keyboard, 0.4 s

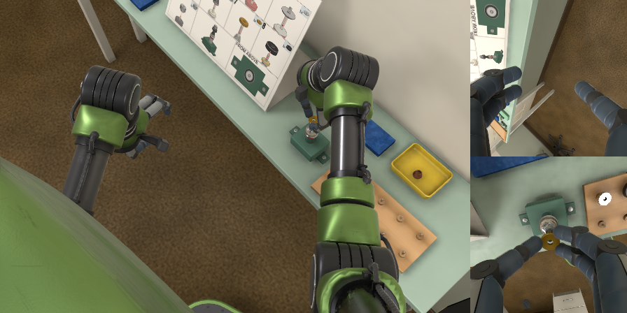R 115 865 515, 2 100 -3, 52 -4 -85, 12, tips 0 -15 144, 12 14 146, -12 14 146. L -214 821 482, 20 82 53, -48 56 -68, 60, tips 0 39 146, 12 -38 146, -12 -38 146. Base. Camera 1867, -5 89 44, 100 6 0

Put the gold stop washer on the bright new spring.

R> f2 x12
